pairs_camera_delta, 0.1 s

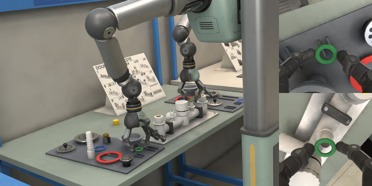R 246 24 1890, 9 96 25, 99 -6 -14, 31, tips 0 -26 145, 23 97 134, 0 23 147, -23 101 131. L -3 211 1546, 12 97 20, -88 19 -43, 31, tips 0 26 145, 23 -101 131, 0 -23 147, -23 -97 134. Base. Camera 641, -9 -96 -25

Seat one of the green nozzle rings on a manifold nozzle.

R: position x=+0 y=+1 z=+0 grip=-3 thumb thumb_x=+0 thumb_y=+1 thumb_z=+0 index index_x=+0 index_y=+4 index_z=-3 middle middle_x=+0 middle_y=-2 middle_z=-1 ring ring_x=+0 ring_y=+0 ring_z=+0 | L: position x=+0 y=+0 z=+0 rotation rx=-0.1 ry=+0.0 rz=+0.0 grip=-3 thumb thumb_x=+0 thumb_y=-1 thumb_z=+0 index index_x=+0 index_y=-1 index_z=+1 middle middle_x=+0 middle_y=+1 middle_z=+0 ring ring_x=+0 ring_y=-4 ring_z=-4 | base forward=+0 left=+0 turn_left=+0.0
